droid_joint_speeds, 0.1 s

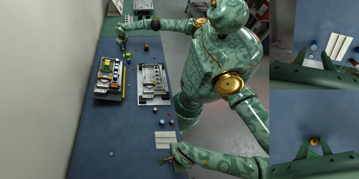R joints 87 33 -90 30 -118 95 12, 624 -437 18, 0 0 -100, -70 -72 1, 36. L joints 55 104 -62 117 117 -87 -138, 321 504 88, 0 0 -100, 1 -100 0, 47. Torso joints 307. Base. Camera 504 557 819, 1 -55 -84, -100 0 -1

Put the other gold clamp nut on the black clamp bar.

[-0.02, 0.00, 0.01, -0.02, 0.01, -0.03, 0.00, 0.67, 0.00, 0.00, 0.00, 0.00, 0.00, 0.00, 0.00, 0.57, 0.000, 0.000, 0.000, 0.00]
